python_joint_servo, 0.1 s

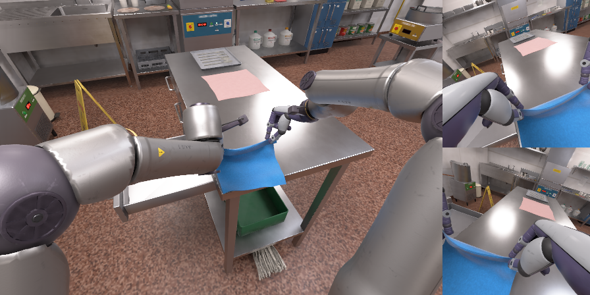R joints 13 12 101 10 28 -16, 504 -363 983, 3 32 -95, 100 -8 1, 0, tips 17 39 137, 23 55 138, 5 32 80, -11 28 71. L joints -48 42 101 -70 31 110, 506 -185 982, 1 -30 -95, -100 -4 0, 0, tips 15 -41 138, 23 -56 138, 5 -33 83, -11 -28 71. Camera 48 -28 1449, 68 -24 -69, -34 -94 0
right.servo_j([0.224, 0.208, 1.771, 0.174, 0.490, -0.281])
right.gripper.move(0.000)
right.move_thumb(0.017, 0.039, 0.137)
right.move_index(0.023, 0.055, 0.138)
right.move_middle(0.005, 0.032, 0.080)
right.move_ring(-0.011, 0.028, 0.071)
left.servo_j([-0.834, 0.735, 1.769, -1.222, 0.546, 1.914])
left.gripper.move(0.000)
left.move_thumb(0.015, -0.041, 0.138)
left.move_index(0.023, -0.056, 0.138)
left.move_middle(0.005, -0.033, 0.083)
left.move_ring(-0.011, -0.028, 0.071)

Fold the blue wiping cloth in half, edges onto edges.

right.servo_j([0.226, 0.263, 1.731, 0.181, 0.470, -0.291])
right.move_thumb(0.017, 0.048, 0.134)
right.move_index(0.022, 0.045, 0.134)
right.move_ring(-0.011, 0.028, 0.072)
left.servo_j([-0.800, 0.774, 1.733, -1.253, 0.525, 1.917])
left.move_thumb(0.017, -0.054, 0.134)
left.move_index(0.022, -0.046, 0.134)
left.move_middle(0.005, -0.032, 0.081)
left.move_ring(-0.011, -0.028, 0.072)
